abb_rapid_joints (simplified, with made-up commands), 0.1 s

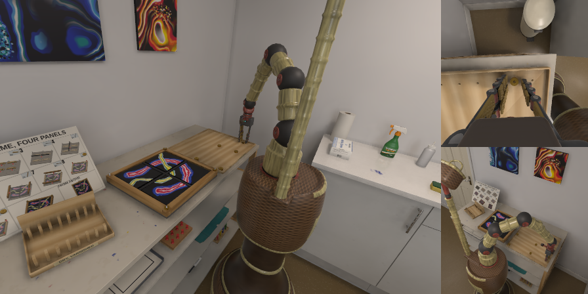R joints 50 24 33 87 0 35 41, 403 -442 893, -1 0 -100, -100 2 1, 33. Torso joints 265. Base. Camera -106 883 1515, 41 -79 -45, -86 -51 10
MoveAbsJ [49.9,24.0,33.2,87.4,-0.2,35.4,41.3], v10, fine, tool0;
g_MoveTo 33.2;
Set_torso [264.8];
Set_base [0.0,0.0,0.0];

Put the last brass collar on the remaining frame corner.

MoveAbsJ [49.9,24.5,33.6,87.2,-0.2,34.5,41.3], v60, fine, tool0;
Set_base [0.0,-0.1,0.0];
